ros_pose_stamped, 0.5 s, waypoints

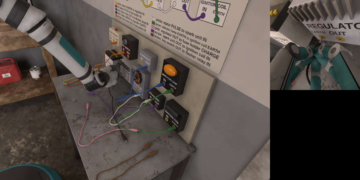R 719 -87 66, 81 44 -40, -33 -22 -92, 6, tips 0 -11 146, 9 -3 145, 7 8 146, -5 10 145, -10 -5 145. Base. Camera 216 -711 553, 59 55 -59, 71 -70 5
pose: {position: {x: 0.7188, y: -0.0872, z: 0.0663}, orientation: {x: -0.726, y: 0.413, z: -0.289, w: 0.467}}
gripper: {position: 0.0057}
thumb: {thumb_x: 0.0000, thumb_y: -0.0111, thumb_z: 0.1456}
index: {index_x: 0.0089, index_y: -0.0033, index_z: 0.1446}
middle: {middle_x: 0.0065, middle_y: 0.0081, middle_z: 0.1456}
ring: {ring_x: -0.0050, ring_y: 0.0097, ring_z: 0.1449}
little: {little_x: -0.0098, little_y: -0.0047, little_z: 0.1449}
base: {forward: 0.0000, left: 0.0000, turn_left: 0.000}

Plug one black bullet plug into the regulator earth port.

pose: {position: {x: 0.7220, y: -0.0873, z: 0.0660}, orientation: {x: -0.726, y: 0.413, z: -0.289, w: 0.467}}
gripper: {position: 0.0000}
thumb: {thumb_x: 0.0000, thumb_y: -0.0044, thumb_z: 0.1417}
index: {index_x: 0.0010, index_y: -0.0003, index_z: 0.1397}
middle: {middle_x: -0.0001, middle_y: -0.0005, middle_z: 0.1395}
ring: {ring_x: -0.0010, ring_y: 0.0010, ring_z: 0.1397}
little: {little_x: -0.0009, little_y: 0.0000, little_z: 0.1392}
